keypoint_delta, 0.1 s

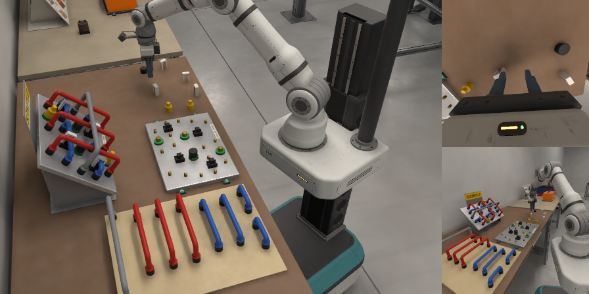R -272 909 1536, 1 100 -1, -11 1 99, 41. Base. Camera 978, 0 64 77, 100 0 0

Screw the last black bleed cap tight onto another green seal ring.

R478503553503501503492500501 B500500500
